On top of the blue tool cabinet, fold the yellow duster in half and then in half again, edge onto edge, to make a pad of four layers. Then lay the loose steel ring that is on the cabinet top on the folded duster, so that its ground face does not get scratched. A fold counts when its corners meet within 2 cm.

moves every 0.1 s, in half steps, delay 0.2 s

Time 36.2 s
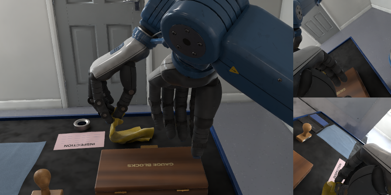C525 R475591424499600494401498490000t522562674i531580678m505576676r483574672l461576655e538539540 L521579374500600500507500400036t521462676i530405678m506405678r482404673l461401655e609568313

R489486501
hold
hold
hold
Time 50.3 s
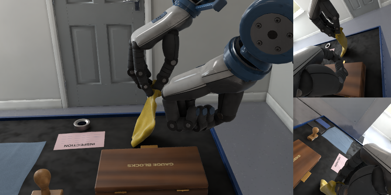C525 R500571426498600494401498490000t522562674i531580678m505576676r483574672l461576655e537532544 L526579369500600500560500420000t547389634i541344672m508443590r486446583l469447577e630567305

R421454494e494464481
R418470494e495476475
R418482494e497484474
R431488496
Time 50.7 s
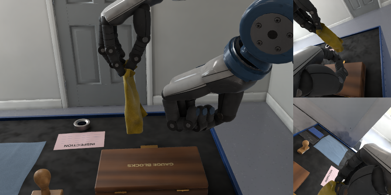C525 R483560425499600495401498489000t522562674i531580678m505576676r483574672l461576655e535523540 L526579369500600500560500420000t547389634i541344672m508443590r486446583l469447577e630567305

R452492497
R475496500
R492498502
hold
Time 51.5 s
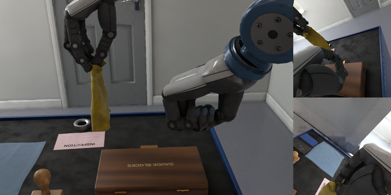C525 R469558423498600494401497490000t522562674i531580678m505576676r483574672l461576655e535521536 L526579369500600500560500420000t547389634i541344672m508443590r486446583l469447577e630567305

hold
hold
hold
hold
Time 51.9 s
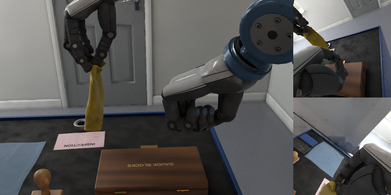C525 R468558423498600494401497490000t522562674i531580678m505576676r483574672l461576655e535522536 L526579369500600500560500420000t547389634i541344672m508443590r486446583l469447577e630567305

hold
hold
hold
hold
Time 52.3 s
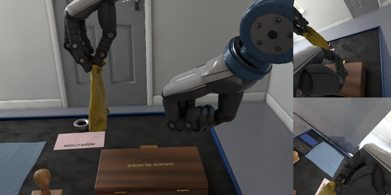C525 R468558423498600494401497490000t522562674i531580678m505576676r483574672l461576655e535522536 L526579369500600500560500420000t547389634i541344672m508443590r486446583l469447577e630567305

hold
hold
hold
hold
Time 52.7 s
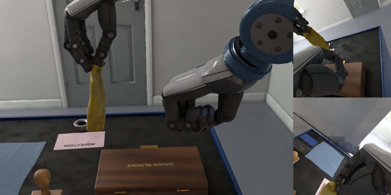C525 R468558423498600494401497490000t522562674i531580678m505576676r483574672l461576655e535522536 L526579369500600500560500420000t547389634i541344672m508443590r486446583l469447577e630567305

hold
hold
hold
hold
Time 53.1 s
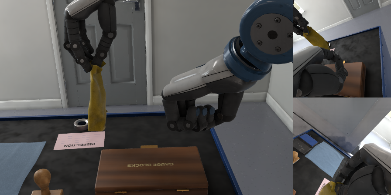C525 R468558423498600494401497490000t522562674i531580678m505576676r483574672l461576655e535522536 L526579369500600500560500420000t547389634i541344672m508443590r486446583l469447577e630567305

hold
hold
hold
hold
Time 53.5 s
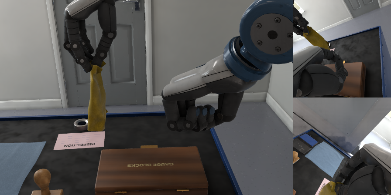C525 R468558423498600494401497490000t522562674i531580678m505576676r483574672l461576655e535522536 L526579369500600500560500420000t547389634i541344672m508443590r486446583l469447577e630567305

hold
hold
hold
hold
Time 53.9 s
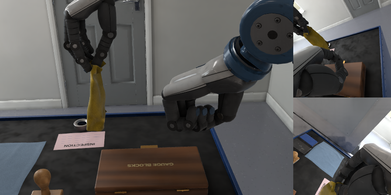C525 R468558423498600494401497490000t522562674i531580678m505576676r483574672l461576655e535522536 L526579369500600500560500420000t547389634i541344672m508443590r486446583l469447577e630567305

hold
hold
hold
R509500504498500508500
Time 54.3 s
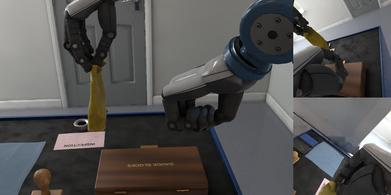C525 R468558423498600494401497490000t522562674i531580678m505576676r483574672l461576655e535522536 L526579369500600500560500420000t547389634i541344672m508443590r486446583l469447577e630567305

R516502505498500517500
R519504505498500522500
R521504504497500523500
R521506504497500523500
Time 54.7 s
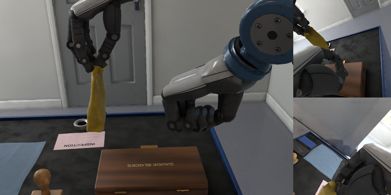C525 R470558423487599493401487490000t522562674i531580678m505576676r483574672l461576655e535523540 L526579369500600500560500420000t547389634i541344672m508443590r486446583l469447577e630567305

R519506505498500522500
R520506503498500522500
R520508503498500522500e502510508
R519508505497500523500
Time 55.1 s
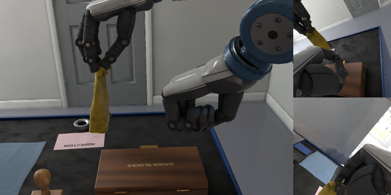C525 R473559424470595491405469490000t522562674i531580678m505576676r483574672l461576655e536527544 L526579369500600500560500420000t547389634i541344672m508443590r486446583l469447577e630567305

R517506506497500523500
R519508505498500522500
R518506504498500522500
R520506503497500523500
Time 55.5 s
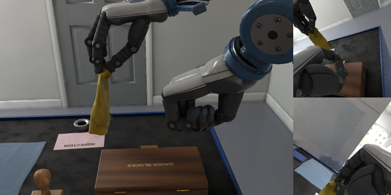C525 R476561424454588489412453491000t522562674i531580678m505576676r483574672l461576655e537530547 L526579369500600500560500420000t547389634i541344672m508443590r486446583l469447577e630567305

R518508504497500523500
R518508504497500523500e503514501
R517508506498500522500
R518508504498500522500
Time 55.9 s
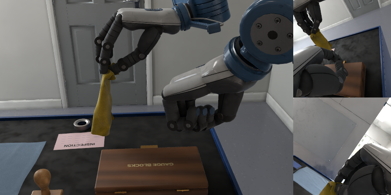C525 R479562424440579487421439492000t522562674i531580678m505576676r483574672l461576655e538534548 L526579369500600500560500420000t547389634i541344672m508443590r486446583l469447577e630567305

R515508503497500520500
R513504502498500513500
R506502503499500507500
hold
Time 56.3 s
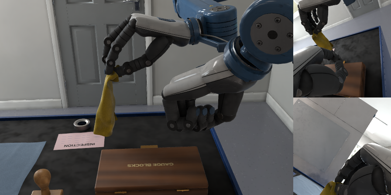C525 R481563424429570486431428493000t522562674i531580678m505576676r483574672l461576655e539538549 L526579369500600500560500420000t547389634i541344672m508443590r486446583l469447577e630567305

hold
hold
hold
hold
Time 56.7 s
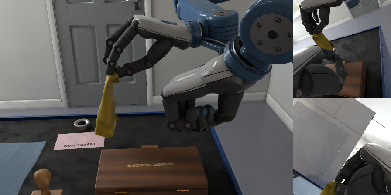C525 R481563424429569486432427493000t522562674i531580678m505576676r483574672l461576655e539538549 L526579369500600500560500420000t547389634i541344672m508443590r486446583l469447577e630567305

hold
hold
hold
hold
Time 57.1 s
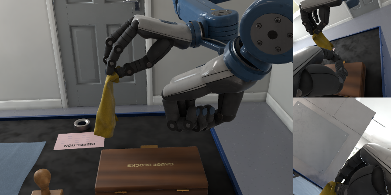C525 R481563424429569486432427493000t522562674i531580678m505576676r483574672l461576655e539538549 L526579369500600500560500420000t547389634i541344672m508443590r486446583l469447577e630567305

hold
hold
hold
R516512505
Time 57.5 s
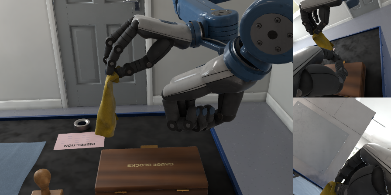C525 R481563424429569486432427493000t522562674i531580678m505576676r483574672l461576655e539538549 L526579369500600500560500420000t547389634i541344672m508443590r486446583l469447577e630567305

R533528506e504518495
R545534507e505522497
R550532506e506524494
R552532507501502497500e505524493
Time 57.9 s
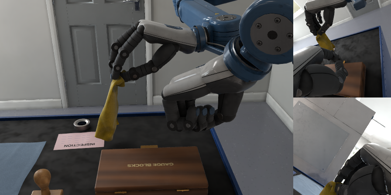C525 R487568425428569486432427493000t522562674i531580678m505576676r483574672l461576655e540541549 L526579369501600500560500420000t547389634i541344672m508443590r486446583l469447577e630567305

R555532508502502495500e505524493
R552534507502500492500e508526493
R548534507503500489500e507524496
R538528506501500490500e505518497
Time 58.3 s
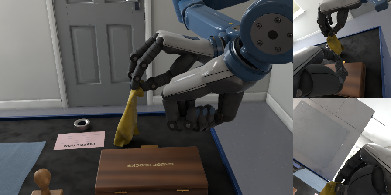C525 R498576426431571487429429493000t522562674i531580678m505576676r483574672l461576655e541546548 L526579369500600500560500420000t547389634i541344672m508443590r486446583l469447577e630567305

R528520505501500493500
R514510504
R506500503501500497500
hold
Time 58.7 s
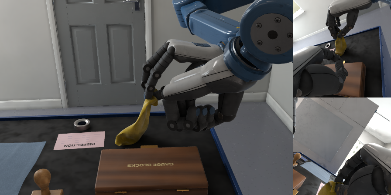C525 R504581427434574487426433492000t522562674i531580678m505576676r483574672l461576655e542549548 L526579369500600500560500420000t547389634i541344672m508443590r486446583l469447577e630567305

hold
R501498502
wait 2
R518478508501500490500
R532456516503500480500
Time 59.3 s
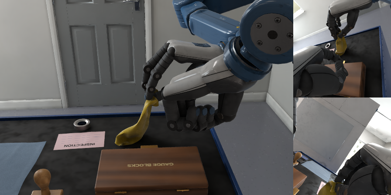C525 R504581427435575487425434492000t522562674i531580678m505576676r483574672l461576655e542549548 L526579369500600500560500420000t547389634i541344672m508443590r486446583l469447577e630567305

R544440521502500476500e492472507
R547438522504500470500e491470500
R540446518505500468500e492476498
R532458516504500470500e495484496
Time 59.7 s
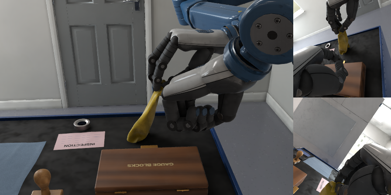C525 R511572430446583488417445491000t522562674i531580678m505576676r483574672l461576655e541545550 L526579369501600500560500420000t547389634i541344672m508443590r486446583l469447577e630567305

R528466516504500470500e497488495
R528470516504500470500e497490495
R525472516505500472500e496488493
R524474514504500475500e494476497
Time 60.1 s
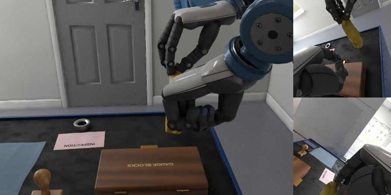C525 R519565433467594490407466491000t522562674i531580678m505576676r483574672l461576655e540542550 L526579369500600500560500420000t547389634i541344672m508443590r486446583l469447577e630567305

R519480510503500480500e491464500
R511486507502500487500e493470504
R506490506e497482502
hold
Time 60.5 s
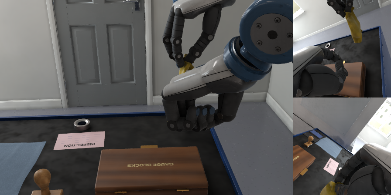C525 R524561436482598492402482490000t522562674i531580678m505576676r483574672l461576655e539536550 L526579369500600500560500420000t547389634i541344672m508443590r486446583l469447577e630567305

hold
hold
R503498501
hold
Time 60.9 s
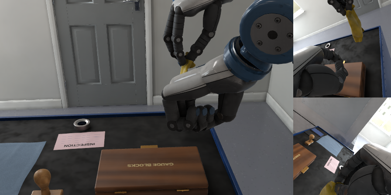C525 R524560436484598492402483490000t522562674i531580678m505576676r483574672l461576655e538535550 L526579369500600500560500420000t547389634i541344672m508443590r486446583l469447577e630567305

hold
hold
hold
hold
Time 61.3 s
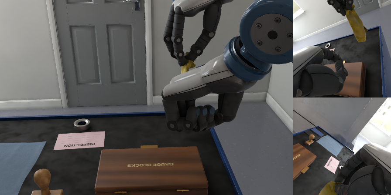C525 R524560436484598492402483490000t522562674i531580678m505576676r483574672l461576655e538535550 L526579369500600500560500420000t547389634i541344672m508443590r486446583l469447577e630567305

hold
hold
hold
hold
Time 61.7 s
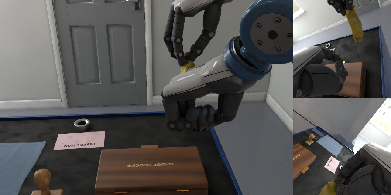C525 R524560436484598492402483490000t522562674i531580678m505576676r483574672l461576655e538535550 L526579369500600500560500420000t547389634i541344672m508443590r486446583l469447577e630567305

hold
hold
hold
hold
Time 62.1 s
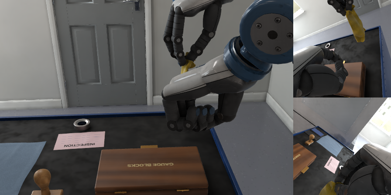C525 R524560436484598492402483490000t522562674i531580678m505576676r483574672l461576655e538535550 L526579369500600500560500420000t547389634i541344672m508443590r486446583l469447577e630567305

hold
hold
hold
hold
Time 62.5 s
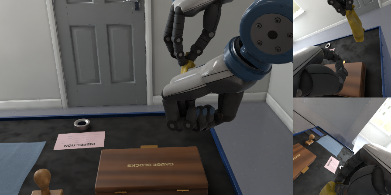C525 R524560436484598492402483490000t522562674i531580678m505576676r483574672l461576655e538535550 L526579369500600500560500420000t547389634i541344672m508443590r486446583l469447577e630567305

hold
hold
hold
hold
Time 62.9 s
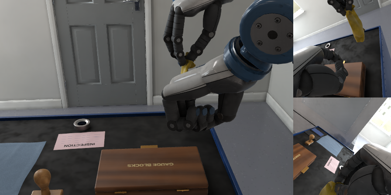C525 R524560436484598492402483490000t522562674i531580678m505576676r483574672l461576655e538535550 L526579369500600500560500420000t547389634i541344672m508443590r486446583l469447577e630567305

hold
hold
hold
hold
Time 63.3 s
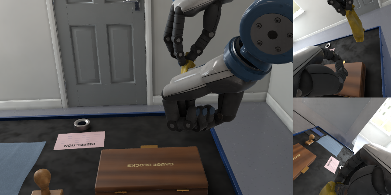C525 R524560436484598492402483490000t522562674i531580678m505576676r483574672l461576655e538535550 L526579369500600500560500420000t547389634i541344672m508443590r486446583l469447577e630567305

hold
hold
hold
hold
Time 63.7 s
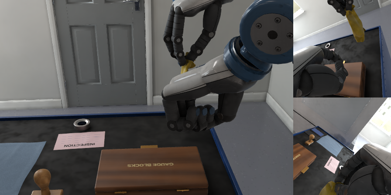C525 R524560436484598492402483490000t522562674i531580678m505576676r483574672l461576655e538535550 L526579369500600500560500420000t547389634i541344672m508443590r486446583l469447577e630567305

hold
hold
R483516498501500493500e497478511
R461534492501500486500e497476511
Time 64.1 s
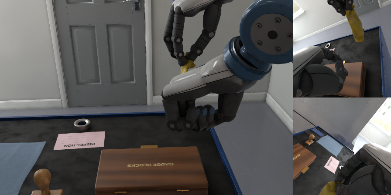C525 R524560436484598492402483490000t522562674i531580678m505576676r483574672l461576655e538535550 L526579369500600500560500420000t547389634i541344672m508443590r486446583l469447577e630567305

R443538489502500483500e500498504
R435536486500500484500e502514496
R427538484499500489500e502514492
R424542483500500496500e501516486
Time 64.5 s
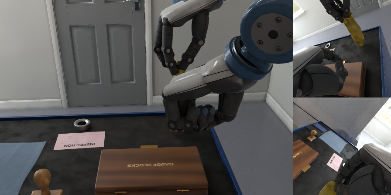C525 R515567433494600494401493489000t522562674i531580678m505576676r483574672l461576655e538533551 L526579369500600500560500420000t547389634i541344672m508443590r486446583l469447577e630567305

R426548482499500498500e502520483
R426554482496502498500e503524480
R427560484498502497500
R430562487499500494500
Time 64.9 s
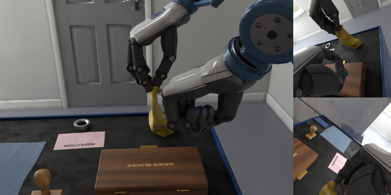C525 R499577429500600495401500489000t522562674i531580678m505576676r483574672l461576655e538536547 L526579369500600500560500420000t547389634i541344672m508443590r486446583l469447577e630567305

R440562488500500491500
R447558491499502489500
R454550492499502489500
R462544494499502489500e501510469
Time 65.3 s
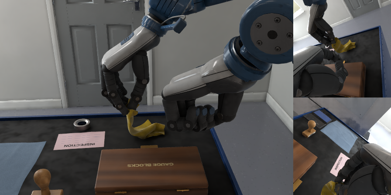C525 R485591426509600496401508489000t522562674i531580678m505576676r483574672l461576655e539541540 L526579369500600500560499420000t547389634i541344672m508443590r486446583l469447577e630567305

R470538496498500492500
R478528498499500494500
R489516501
hold
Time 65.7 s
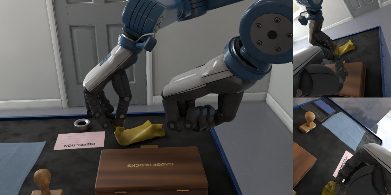C525 R477601424518598496402518489000t522562674i531580678m505576676r483574672l461576655e539543535 L526579369500600500560500420000t547389634i541344672m508443590r486446583l469447577e630567305

hold
hold
R498498501m501497499
R493498499t501509497i499490497m500499500r500501501l500502500
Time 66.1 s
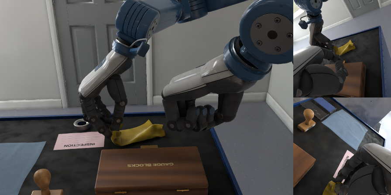C525 R476602424519598496402518490000t522562674i531580678m505576676r483574672l461576655e539543535 L526579369500600500560500420000t547389634i541344672m508443590r486446583l469447577e630567305

R491498500t500496501i499498499m500504501r499507501l499508500
R491500500t499492502i499500499m500504501l500507500
R492500502t499487502i499504499m500507501r500508500l500508500
R492500502t500492502i500503500m500502501r500502500l500502500
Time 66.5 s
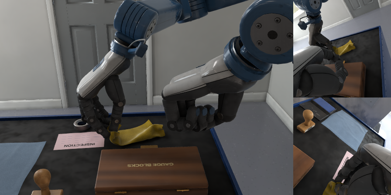C525 R474602424519598496402518489000t522560675i530579678m506578677r482578673l461581655e539543534 L526579369500600500560500420000t547389634i541344672m508443590r486446583l469447577e630567305

R492500502t500494501i500504501m500504501r500504500l500504500
R492502502t500498500m500502500l500502500
R492500502t500496500i500505500m500505500r500506500l500505500
R494498501t500493500i500507500m500507500r500507500l500507500
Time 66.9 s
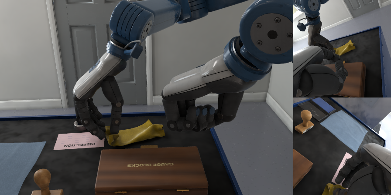C525 R472603423519598496402518490014t521549677i530583678m506584678r482584673l461587655e539543532 L526579369500600500560500420000t547389634i541344672m508443590r486446583l469447577e630567305

Rt500491500i500509500m500509500r500509500l500509500
R501498502
R501498502
hold
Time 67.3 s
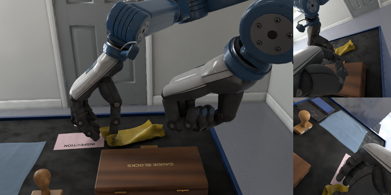C525 R471603423519598496402518490031t521540677i530592678m506593678r482593673l461596655e539543532 L526579369500600500560500420000t547389634i541344672m508443590r486446583l469447577e630567305

hold
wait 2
R504472502t500501500i500499500m500499500r500499500l500499500 L507502524501492502500
R507450505499502498500 L512506549501482502500
R523446512500504496500 L515510572500474504500
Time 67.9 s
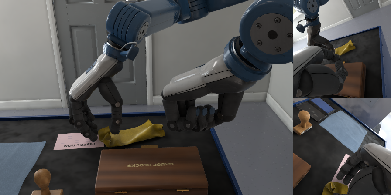C525 R471603423518598496402518490034t521539677i530594678m506594678r482595673l461597655e539542532 L526579369500600500560500420000t547389634i541344672m508443590r486446583l469447577e630567305

R541464520500506488500 L518512584500468504500
R552482526498508485500e500498516 L519516590502466503500e488546532
R554496527498508485500e502504520 L517516591503466505500e482552540
R547502522499506487500 L513518592503466505500e472556548
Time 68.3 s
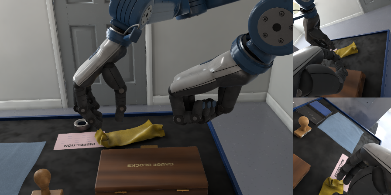C525 R477594426523597494403523493032t521540677i530593678m506593678r482594673l461597655e538540536 L529582384499600500576501435000t547389634i541344672m508443590r486446583l469447577e629574309

R534502515500504488500 L509518589503466505500e463558556
R518500508 L502522589502468503500
R506500503 L495528588500470504500
L488534588499474503500
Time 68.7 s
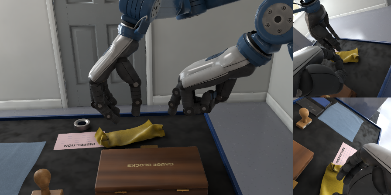C525 R486594429530595492405530497032t521540677i530593678m506593678r482594673l461597655e539542540 L531587403496600502590504457000t547389634i541344672m508443590r486446583l469447577e622586321

L482536586499476503500
L477536585499476503500
L475538581499478503500
L475536574499480503500
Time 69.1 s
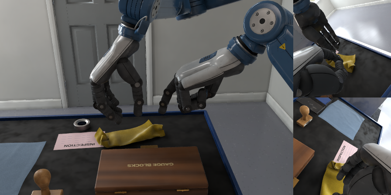C525 R486594429531595492405531497032t521540677i530593678m506593678r482594673l461597655e539542540 L527595421495600502597505476000t547389634i541344672m508443590r486446583l469447577e611598339

L479532565499482503500
L487522546499486503500
L492512527499492503500
L498504513
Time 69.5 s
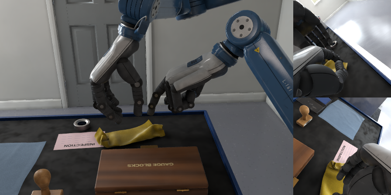C525 R486594429531595493405531497032t521540677i530593678m506593678r482594673l461597655e539542539 L521603436494600501599506491000t547389634i541344672m508443590r486446583l469447577e605605354

hold
hold
hold
R504496502499492503500t500502500i500497500m500498500r500497500l500498500 L515476489
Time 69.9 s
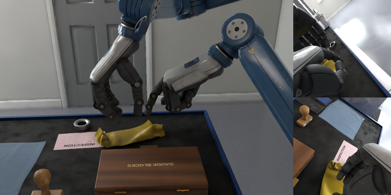C525 R486594429531595493405531497032t521540677i530593678m506593678r482594673l461597655e539542539 L521604438493600501600507494000t547389634i541344672m508443590r486446583l469447577e605605356

R506496503498482504500t500505500i500494500m500495500r500494500l500495500 L526452474
R509496504498474505500t500505500i500494500m500495500r500494500l500495500 L534440455500504500500
R512496505497468506500t500505500m500495500l500496500 L534444439499508498500
R511496503497464506500t500503499i500497499m500499499 L529456417498514497500
